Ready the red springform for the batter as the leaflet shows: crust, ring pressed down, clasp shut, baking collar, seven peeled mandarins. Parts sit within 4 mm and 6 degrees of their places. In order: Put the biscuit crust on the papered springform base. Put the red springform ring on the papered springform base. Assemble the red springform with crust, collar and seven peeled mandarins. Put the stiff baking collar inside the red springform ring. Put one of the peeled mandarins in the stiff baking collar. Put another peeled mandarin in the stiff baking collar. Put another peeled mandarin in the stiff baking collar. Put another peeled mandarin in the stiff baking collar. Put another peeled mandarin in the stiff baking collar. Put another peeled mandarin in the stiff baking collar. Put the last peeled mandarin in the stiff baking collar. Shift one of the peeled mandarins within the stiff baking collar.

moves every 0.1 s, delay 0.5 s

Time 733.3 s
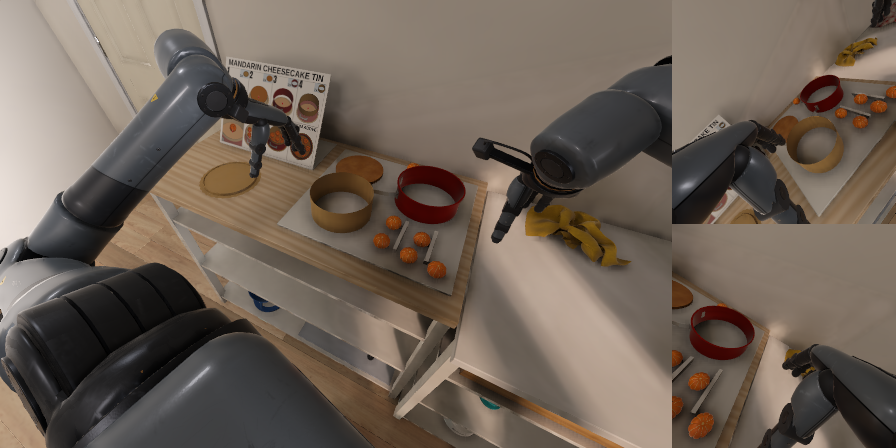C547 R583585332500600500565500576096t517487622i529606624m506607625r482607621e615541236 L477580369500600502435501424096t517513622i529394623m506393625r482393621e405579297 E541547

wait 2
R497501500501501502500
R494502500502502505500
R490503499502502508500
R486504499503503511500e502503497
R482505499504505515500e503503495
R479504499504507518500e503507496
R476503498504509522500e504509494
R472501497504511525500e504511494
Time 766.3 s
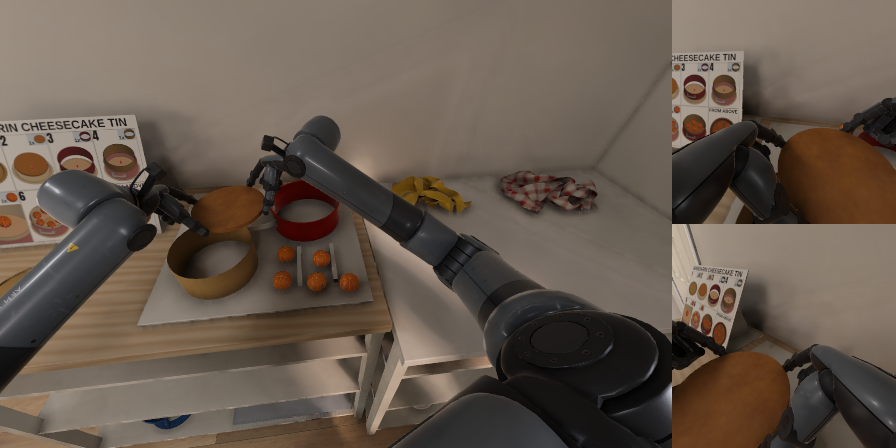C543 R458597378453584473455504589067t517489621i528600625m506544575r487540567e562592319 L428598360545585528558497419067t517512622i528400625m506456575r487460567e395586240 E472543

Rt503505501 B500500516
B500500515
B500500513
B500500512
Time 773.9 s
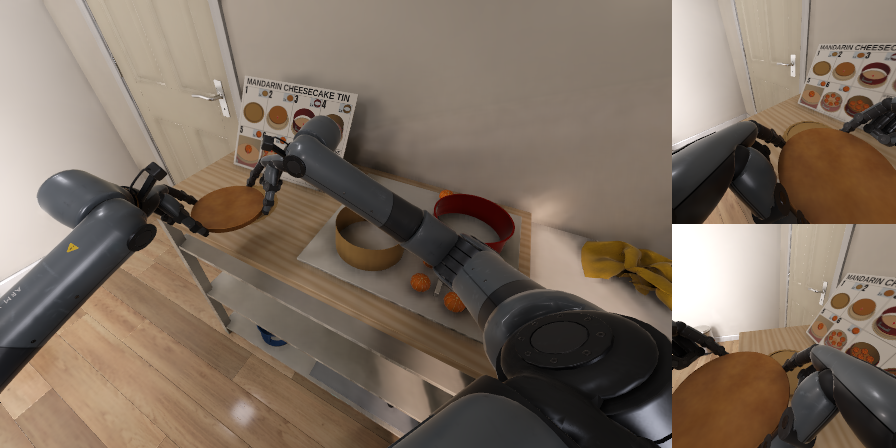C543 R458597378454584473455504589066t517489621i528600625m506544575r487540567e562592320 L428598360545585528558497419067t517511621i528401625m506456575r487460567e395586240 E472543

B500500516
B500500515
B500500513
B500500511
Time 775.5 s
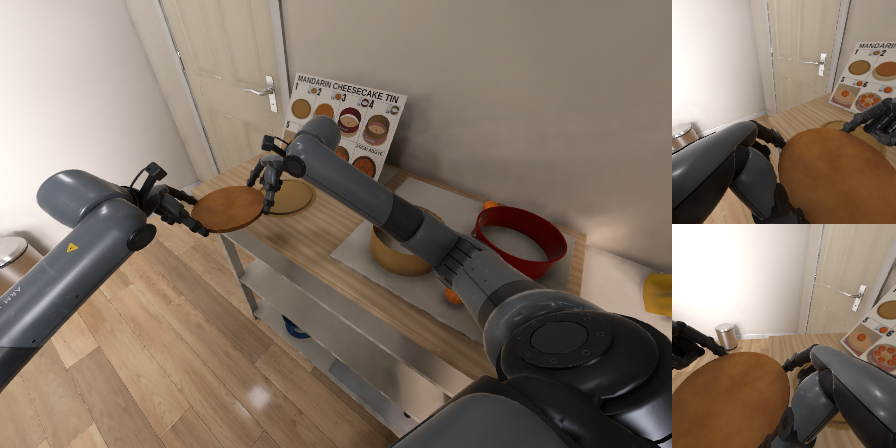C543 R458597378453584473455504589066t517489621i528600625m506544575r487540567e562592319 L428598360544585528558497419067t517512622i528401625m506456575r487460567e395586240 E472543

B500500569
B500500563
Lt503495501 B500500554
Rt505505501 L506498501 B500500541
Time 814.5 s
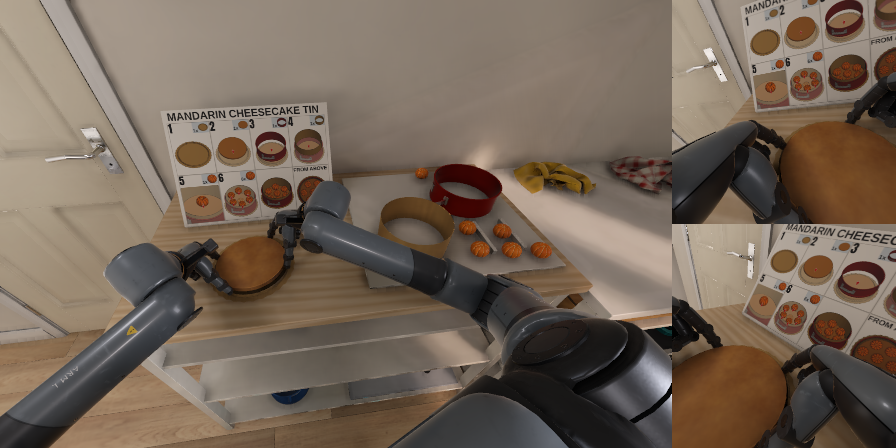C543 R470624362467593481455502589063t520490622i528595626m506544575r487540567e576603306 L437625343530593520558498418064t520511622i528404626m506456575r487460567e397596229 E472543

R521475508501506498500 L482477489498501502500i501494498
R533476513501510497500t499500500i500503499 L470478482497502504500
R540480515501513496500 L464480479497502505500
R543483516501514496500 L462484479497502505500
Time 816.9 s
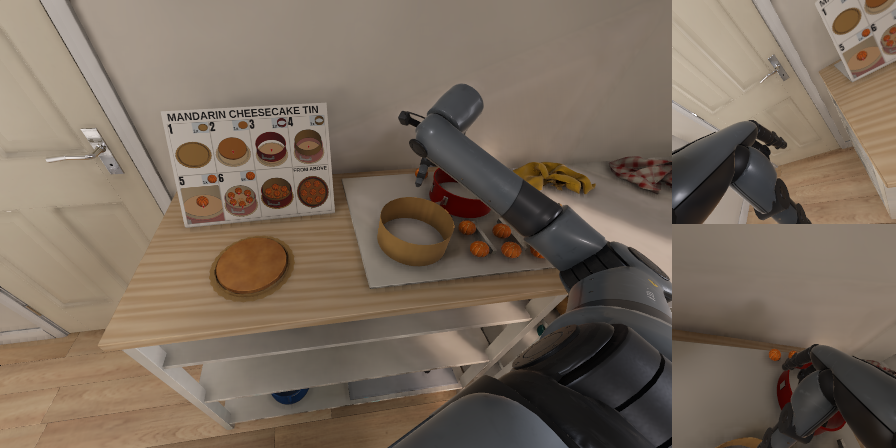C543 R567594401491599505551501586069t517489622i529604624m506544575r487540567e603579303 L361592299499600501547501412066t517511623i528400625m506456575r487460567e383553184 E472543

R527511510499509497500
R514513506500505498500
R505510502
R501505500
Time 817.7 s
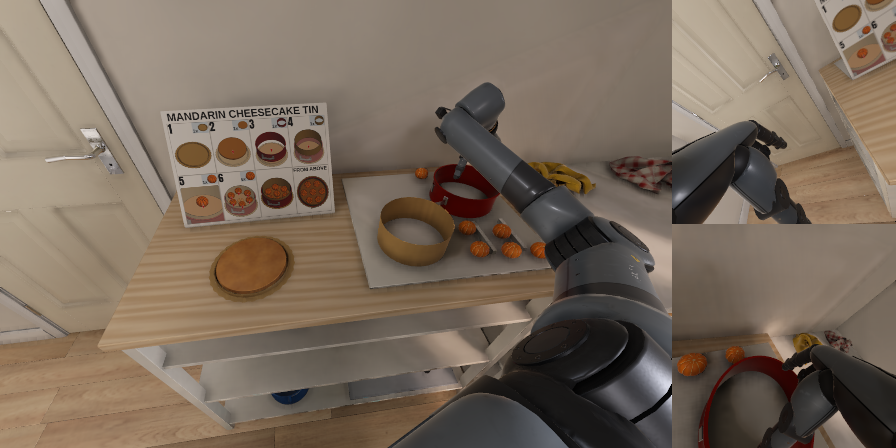C543 R602601414500600500579500562069t517489622i529604624m506544575r487540567e598575309 L360592298499600501547501412066t517511623i528400625m506456575r487460567e383553184 E472543

hold
Rt500497498i500504498m500501504r500500501
Rt500488495i501514494m500511522r500502515
Rt500480489i502519489m500546539r499526541
Rt500479487i503524483m500577529r495562545
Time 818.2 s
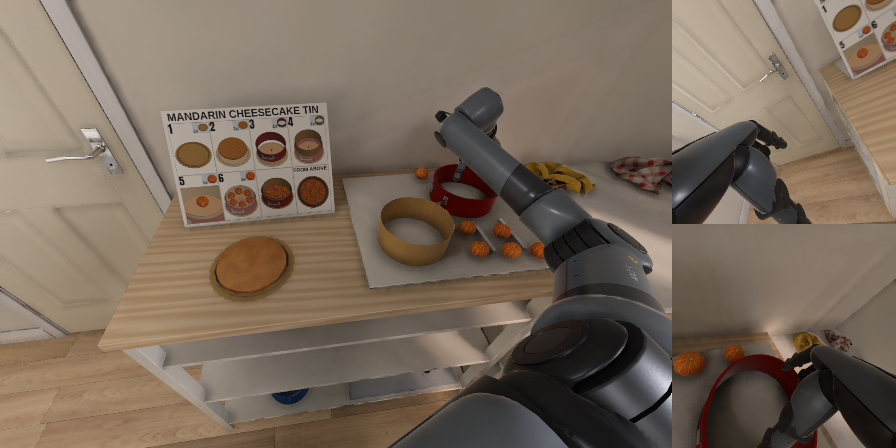C543 R602602414500600500579499561069t517489622i529604624m506544575r487540567e598575309 L360592298499600501547501412066t517511623i528400625m506456575r487460567e383553184 E472543

Rt500485489i502513488m500575508r493587520
Rt500492493r494567497
Rm500518493
Rr499510494
Rt500502501i500496503m500499502r500497503
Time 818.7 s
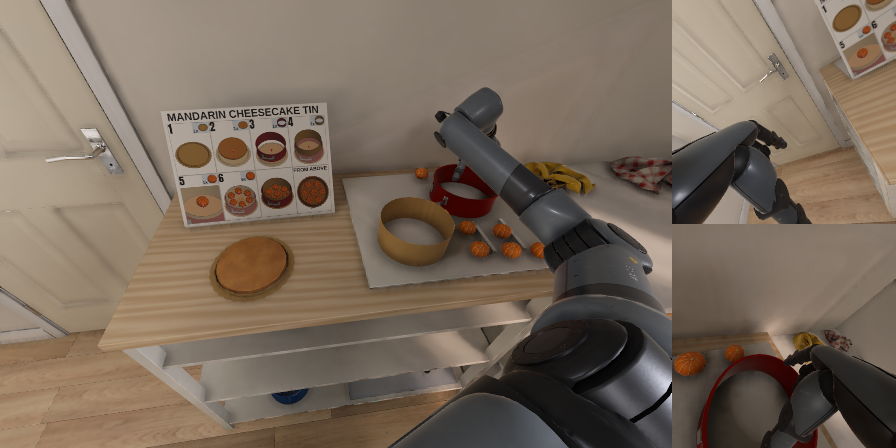C543 R602602414500600500579499561091t517478618i530617619m506555599r487543585e598575309 L360592298499600501547501412066t517511623i528400625m506456575r487460567e383553184 E472543

Rt500506506i499490508m500492507r501490508
Rt500511509i499487510m500488510r501487510
Rt500511508i499488509m500488509r501488509
Rt500513507i499490507m500488508r501495504
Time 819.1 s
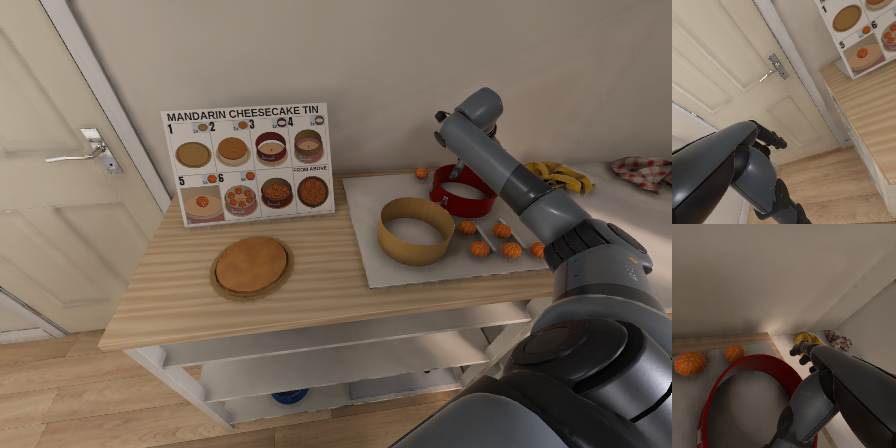C543 R602602414500600500579499562096t517464607i532629607m506628608r480626608e598575309 L360592298499600501547501412066t517511623i528400625m506456575r487460567e383553184 E472543

Ri499495503m500494503r501495503
Rt500505503
Rt500499500i500495502m500498500
Rt500493496i500499501m500499501
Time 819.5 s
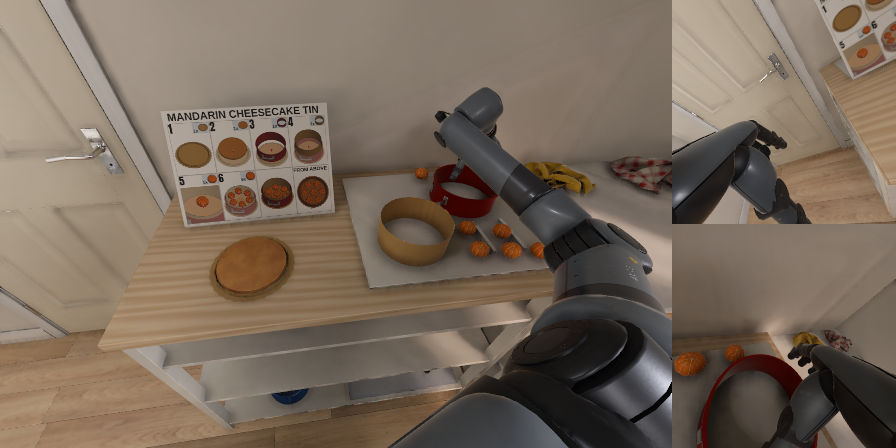C543 R602602414500600500579499561096t517469612i531621614m506624614r481621612e598575309 L360592298499600501547501412066t517511623i528400625m506456575r487460567e383553184 E472543

Rt500497498m500498502
R500502500t500500499
R500510500t500503501
R501519500t500503501e501505497
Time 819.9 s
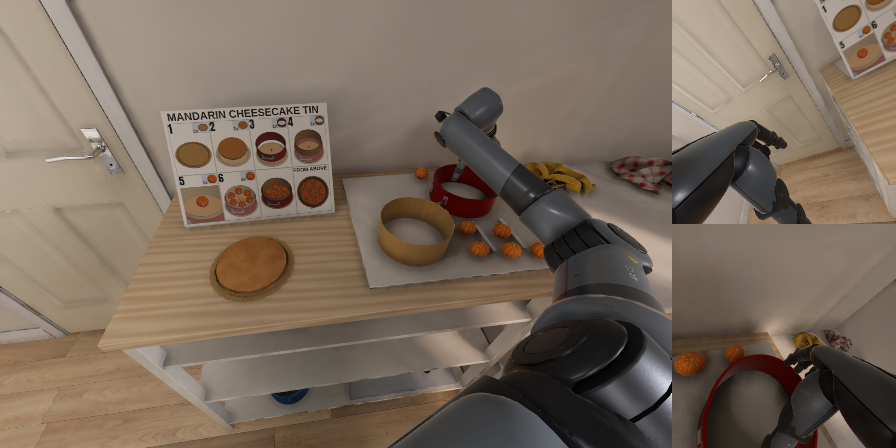C543 R602602414500600500579499561096t517481619i530612620m506614620r481613618e598575309 L360592298499600501547501412066t517511623i528400625m506456575r487460567e383553184 E472543

R501526500t500503502e501507496
R501530500e500509496
R500526500
R498517500t500501500 L500500500
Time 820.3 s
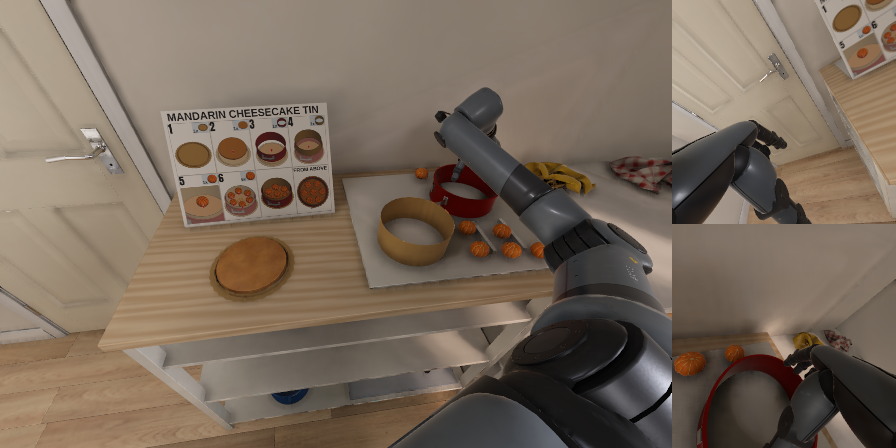C543 R602602414500600500579499561096t517477617i530611621m506612622r481613618e598575309 L360592298499600501547501412066t517511623i528400625m506456575r487460567e383553184 E472543

R498509500
hold
hold
hold
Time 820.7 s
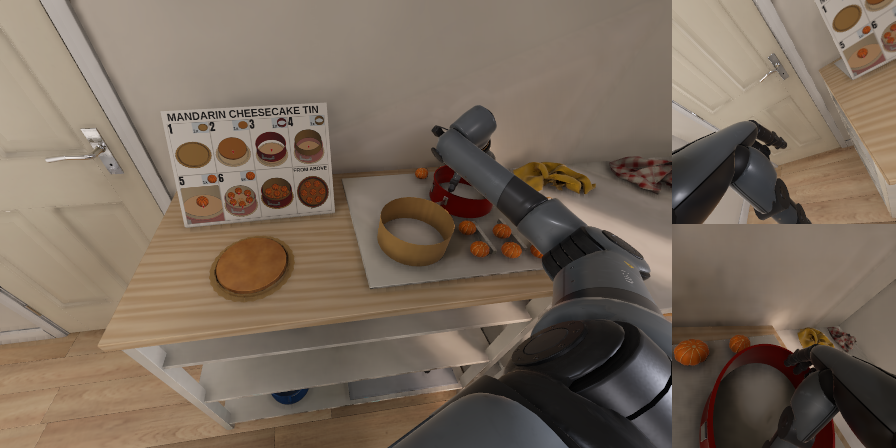C543 R602613414500600500579500562096t517481619i530611621m506612622r481613618e598578308 L360592298499600501547501412066t517511623i528400625m506456575r487460567e383553184 E472543

Rt500494497i501505496m500506496r499505497
Rt500488495i501511492m500512492r499510493
Rt500485490i502514489m500513490r498515489
Rt500486490i502514489m500513489r499510492
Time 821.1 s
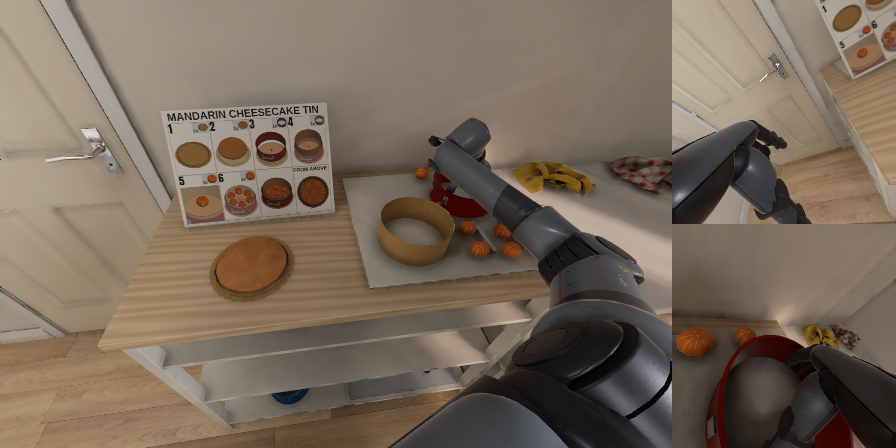C543 R602618414500600500579499562096t517482619i530611621m506612622r481613618e598580307 L360592298499600501547501412066t517511623i528400625m506456575r487460567e383553184 E472543

Rm500509493r499508493
Rt500492492m500506495r499506495
Rt501490490m500507495r499508494
Rt501488489i500502499m500507496r499509493
Rt501487488m500508495r499510492
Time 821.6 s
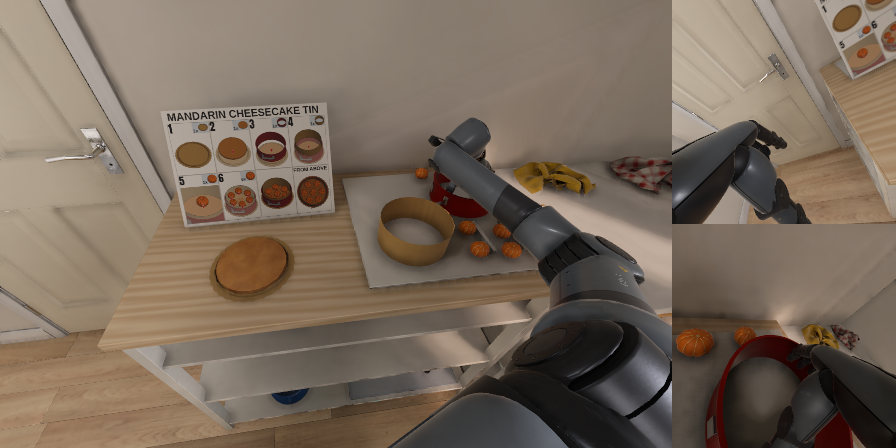C543 R602618414501600500579499561096t517470613i531623612m506624613r480624610e598580307 L360592298499600501547501412066t517511623i528400625m506456575r487460567e383553184 E472543

Rt502485487i500502498m500508495r499511492
Rt502483485m500508495r499512492
Rt503482484i500502498m500508495r499512491
Rt503480483m500509495r499513491
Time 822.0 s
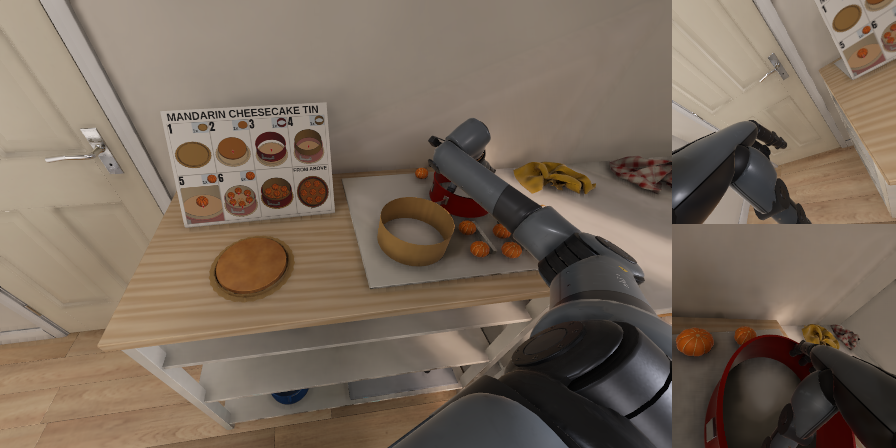C543 R602618414500600500579499561096t516471612i532629607m506627610r480625608e598580307 L360592298499600501547501412066t517511623i528400625m506456575r487460567e383553184 E472543

Rt504479481m500509494r499514490
Rt504477480m500510494r498515489
R500499499t504476478i500502499m500510493r498515488
Rt505474476r498516487
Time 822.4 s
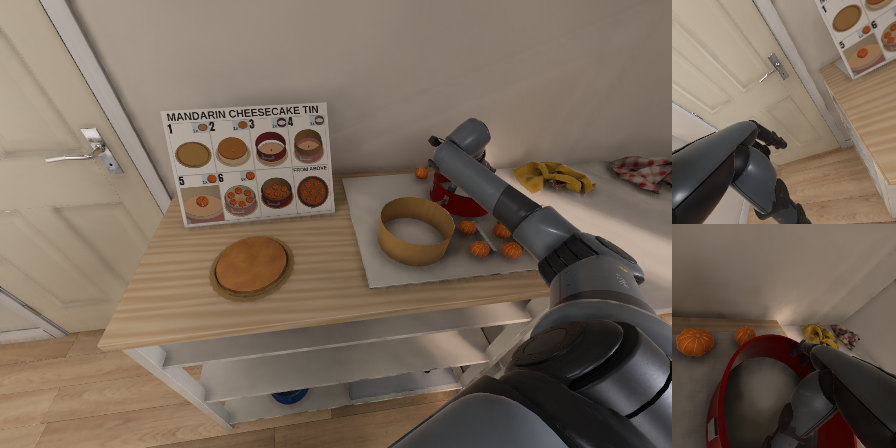C543 R602618414500600500579499561096t515472612i532629606m506628609r480626607e598580307 L360592298499600501547501412066t517511623i528400625m506456575r487460567e383553184 E472543

Rt505473474i500503499r498517487
Rt505472473m500511492r498518486
Rt506472472r498519485
Rm500512492r498519484
Rt507472471i500503497m500512491r498520483
Rr498521482
Rm500512491
Rt508472470m500513490r498522481
Rr498523480
Rr497523479
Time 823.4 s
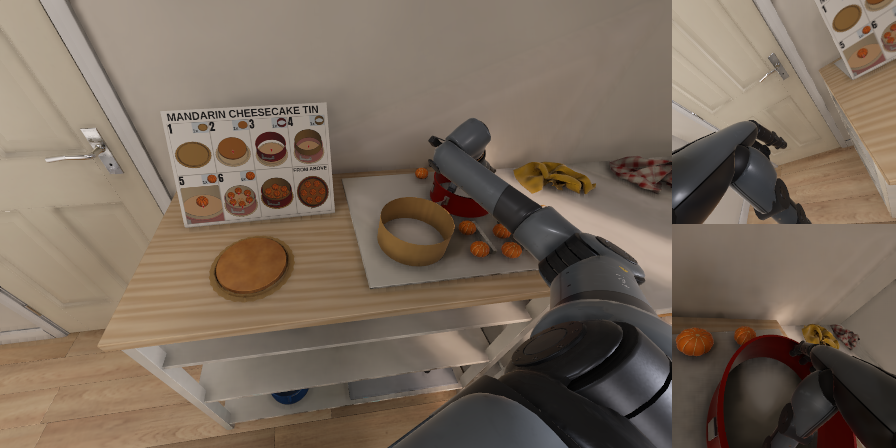C543 R602618414500600500579499561096t515472613i532629607m506629609r480626607e598580307 L360592298499600501547501412066t517511623i528400625m506456575r487460567e383553184 E472543

Rt509471469m500514490r497524478
Ri500503498r497524477
Rr497524476
Rt509470468r497525475
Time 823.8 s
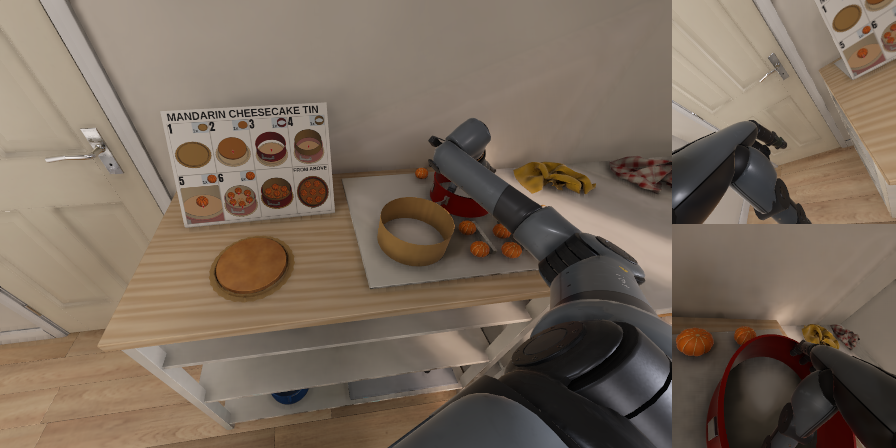C543 R602618414500600500579499561096t515472613i532630606m506629609r480626607e598580307 L360592298499600501547501412066t517511623i528400625m506456575r487460567e383553184 E472543

hold
Rt509470467i500502498m500514490r497526474
Rt509469467r497526473
Rt509469467
Rt509469466i500501499r497527472
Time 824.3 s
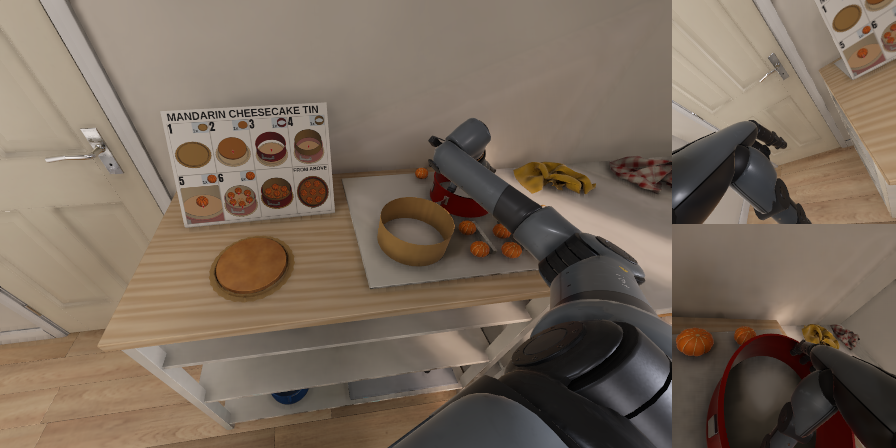C543 R602618414500600500579499561096t517473613i532630606m506630608r480627607e598580307 L360592298499600501547501412066t517511623i528400625m506456575r487460567e383553184 E472543

Rt509469465r497527471
Rt509468465i500501500
Rt509468464
Rt509468464i500500501
Rt509468463
Rt509468463
Rt509468463i500499500
Rt509468464
Rt509468463m500512489
Rt509468463
Rt509468463
Rt509468463m500513490
Rt509468463
Rt509468463
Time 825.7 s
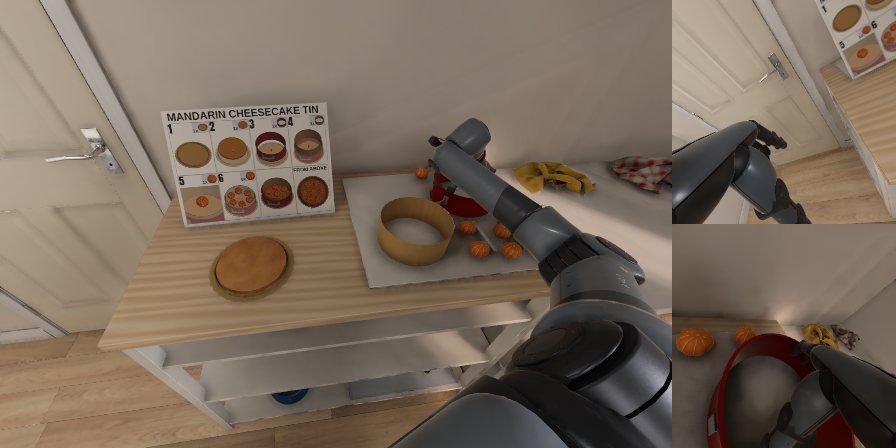C543 R602618414500600500579499561096t518474614i532630606m506631608r480627606e598580307 L360592298499600501547501412066t517511623i528400625m506456575r487460567e383553184 E472543

Rt509468463
Rt509468463m500513491
Rt509468463
Rt509468463
Rt509468463m500513491
Rt510468463
Rt510468463
Rt509468463
Rt509468463
Rt509468463
Rt509468463m500512491
Rt509468463
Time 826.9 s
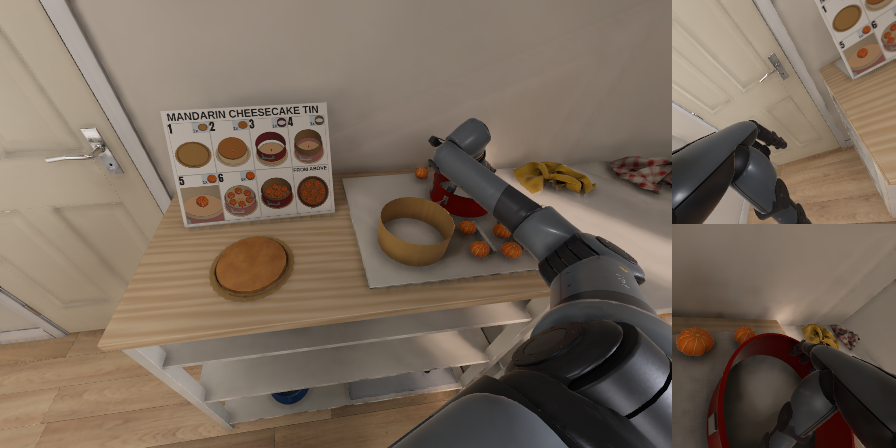C543 R602618414500600500579499561096t518474614i532630606m506631608r480627606e598580307 L360592298499600501547501412066t517511623i528400625m506456575r487460567e383553184 E472543

Rt509468463
Rt508468463
Rt508468463
Rt508468463
Rt508468463m500512492
Rt508468463
Rt508468463
Rt508468463
Rt508468463
Rt508468463m500511491
Rt508468463
Rt508468463
Rt508468463
R500492500t508468463
R500482500t508468463
R498471500500499500500t508468463
R497463499500498500500t508468463
R492457495500495500500t508468463
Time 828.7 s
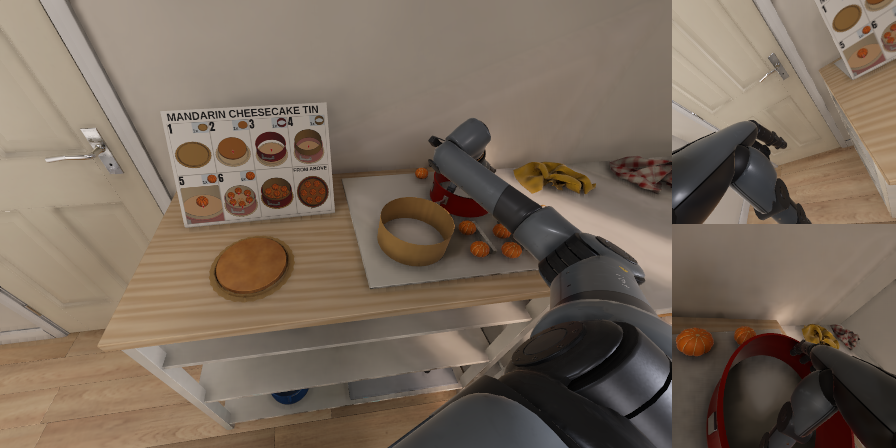C543 R602618414500600500579499561096t518474614i532630606m506631608r480627606e598580307 L360592298499600501547501412066t517511623i528400625m506456575r487460567e383553184 E472543

R485455491500490500500t508468463
R480461488499486500500t508468463e511486494
R476470487499483500500t507468463
R474479488500482500500t507468463
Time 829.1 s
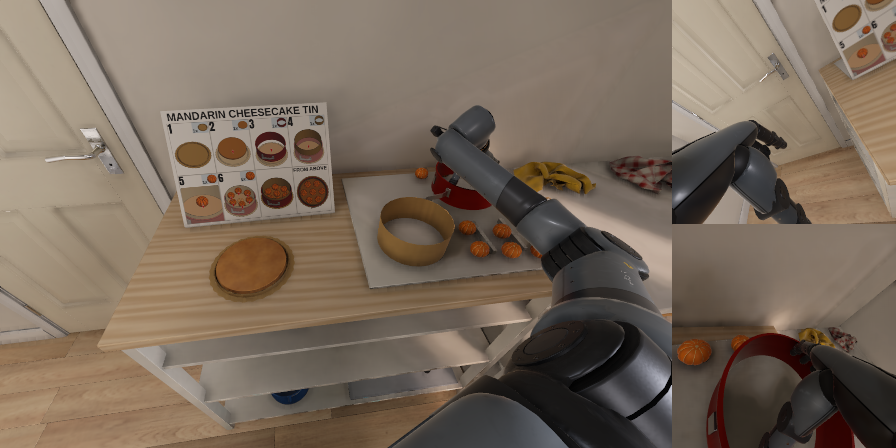C543 R601611414500600500579499562096t518474614i532630606m506631608r480627606e598578308 L360592298499600501547501412066t517511623i528400625m506456575r487460567e383553184 E472543

R474486490500482500500t507468463m500511491
R474491490499482501500t507468463
R474493488499482501500t507468463
R474495488500483500500t507468463m500511492
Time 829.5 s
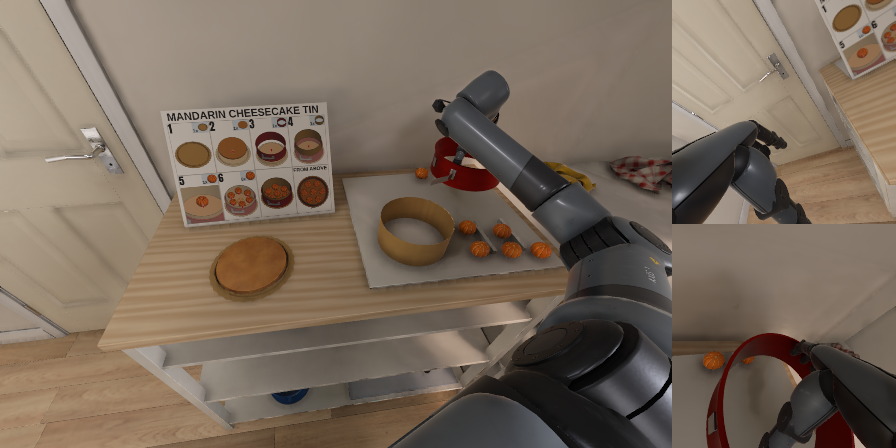C543 R594591410501600500567499574096t518474614i532630606m506631608r480627606e601572307 L360592298499600501547501412066t517511623i528400625m506456575r487460567e383553184 E472543

R473496490500483500500t507468463
R473497490500482500500t507468463
R474499489500482500500t507468463
R474500488499483501500t507468463
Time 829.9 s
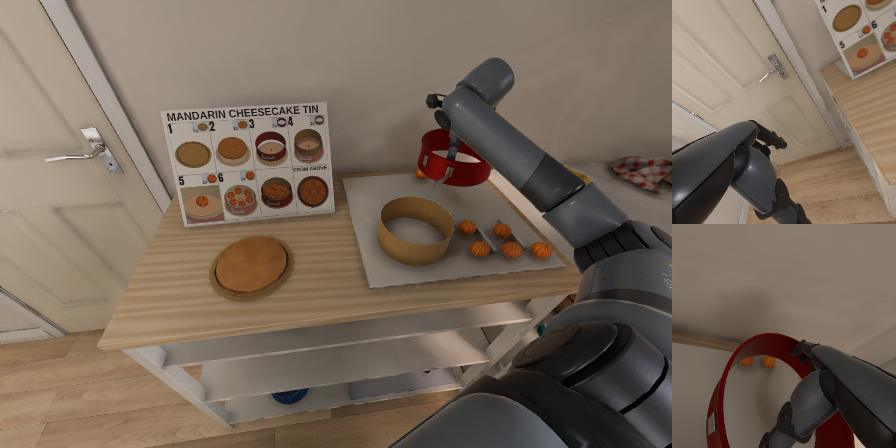C543 R582586406500600500544500590096t518474614i532630606m506631608r480627606e604571304 L360592298499600501547501412066t517511623i528400625m506456575r487460567e383553184 E472543

R474499488499483501500t507468463
R473499488500482500500t507468463
R472499488500482500500t507468463
R473499488500483500500t507468463e500500500
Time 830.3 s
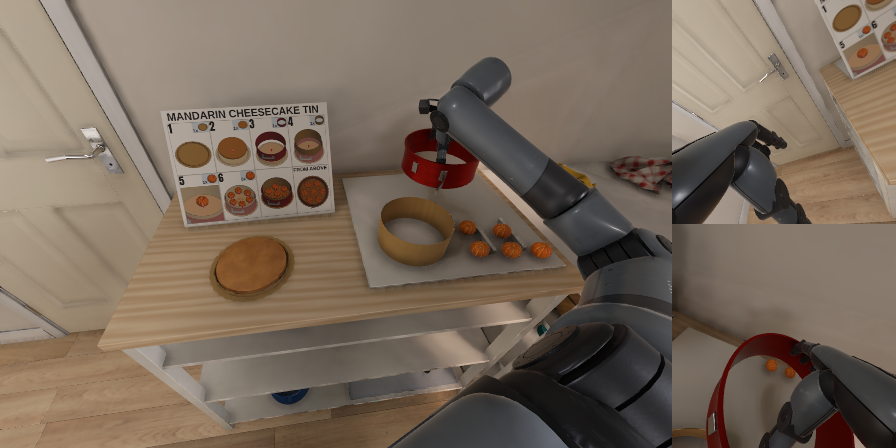C543 R569585401501600501517499598096t518474614i532630606m506631608r480627606e606573302 L360592298499600501547501412066t517511623i528400625m506456575r487460567e383553184 E472543

R475500489500483501500t507468463
R476501489500482501500t507468463
R475501488500482500500t507468463
R474501488500483500500t507468463
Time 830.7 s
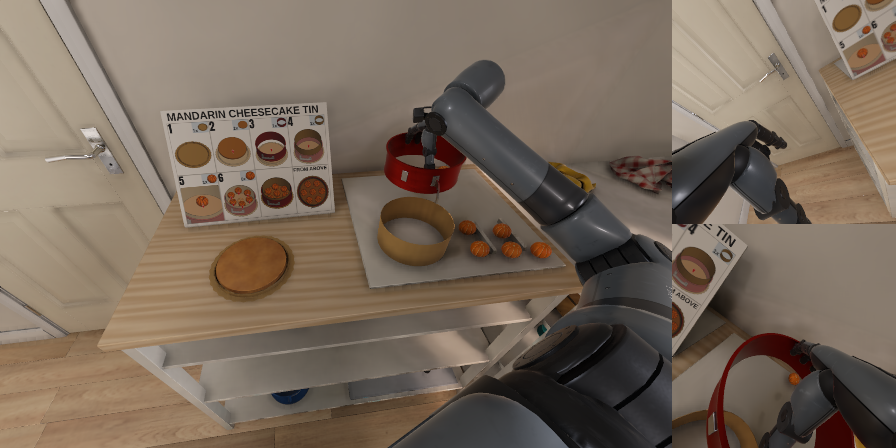C543 R558585397500600501493499600096t518474614i532630606m506631608r480627606e605575301 L360592298499600501547501412066t517511623i528400625m506456575r487460567e383553184 E472543

R474501488499483501500t507468463
R474502488499482500500t507468463m500512492
R473504488500482500500t507468463
R473503487500483501500t507468463
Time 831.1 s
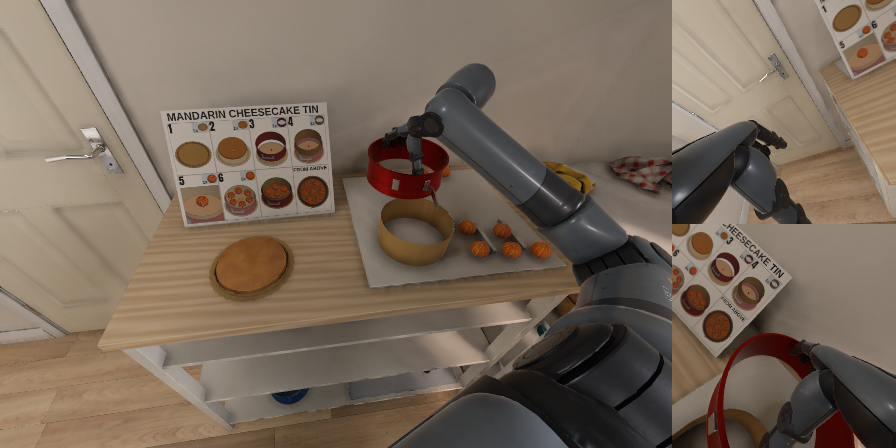C543 R546585391500600501467499594096t518474614i532630606m506631608r480627606e605576302 L360592298499600501547501412066t517511623i528400625m506456575r487460567e383553184 E472543

R473503486500483501500t507468463
R474503487500482500500t507468463m500511492
R474504489500482500500t507468463
R474504489500483500500t507468463
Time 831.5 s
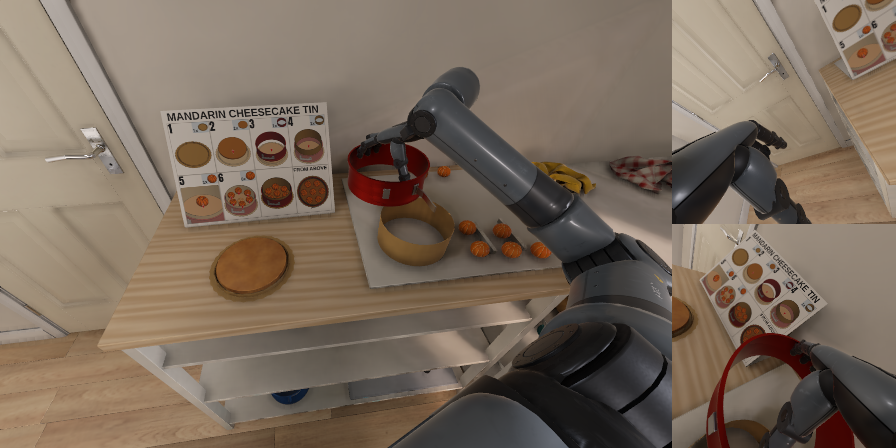C543 R532587385501600500440500580096t518474614i532630606m506631608r480627606e603577304 L360592298499600501547501412066t517511623i528400625m506456575r487460567e383553184 E472543

R474504489500483501500t507468463
R475504489500483501500t507468463
R475504488500483500500t507468463
R475505488500482500500t507468463
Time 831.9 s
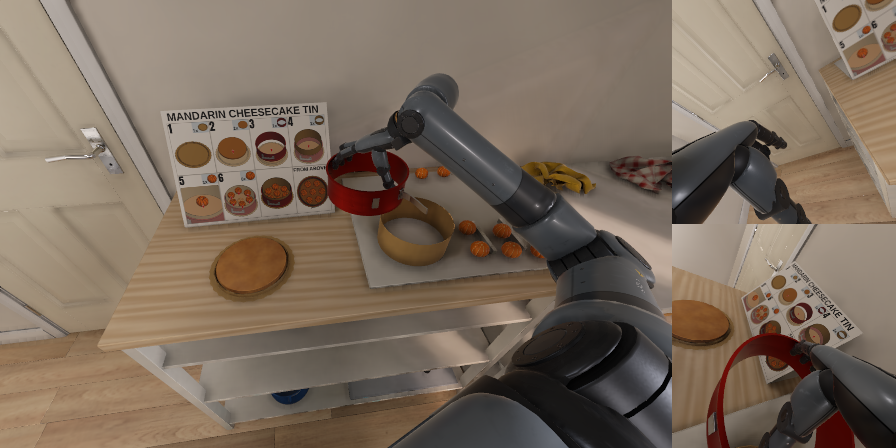C543 R520588379500600500420500560096t518474614i532630606m506631608r480627606e599578307 L360592298499600501547501412066t517511623i528400625m506456575r487460567e383553184 E472543

R474505489500482500500t506468463
R473506489500483500500t506468463
R473506488500483501500t506468463
R474507488500482501500t507468463
